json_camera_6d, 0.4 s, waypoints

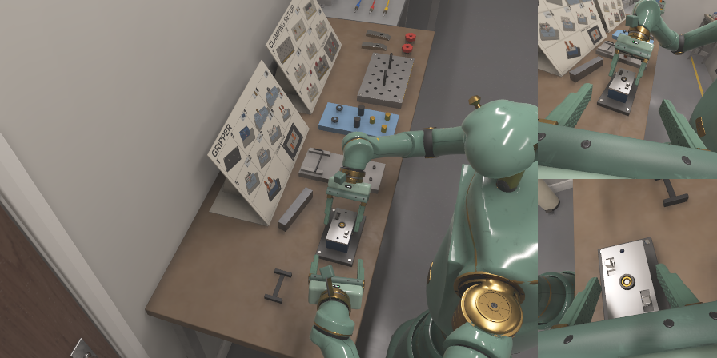R 200 122 1392, -18 97 15, -94 -21 27, 74. L 159 194 1170, 17 -49 85, 99 8 -15, 90. Base. Camera 1219, -7 -65 -76
{"right": {"position": [0.200, 0.122, 1.392], "rotation": [-0.295, 0.093, -0.951, -0.939, -0.212, 0.271], "gripper": 0.074}, "left": {"position": [0.159, 0.194, 1.170], "rotation": [-0.007, -0.867, -0.499, 0.985, 0.080, -0.153], "gripper": 0.090}, "base": [0.000, 0.000, 0.000]}

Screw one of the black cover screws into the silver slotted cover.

{"right": {"position": [0.205, 0.081, 1.357], "rotation": [-0.250, 0.137, -0.959, -0.960, -0.166, 0.227], "gripper": 0.074}, "left": {"position": [0.159, 0.194, 1.169], "rotation": [-0.007, -0.867, -0.499, 0.985, 0.080, -0.153], "gripper": 0.090}, "base": [0.000, 0.000, 0.000]}
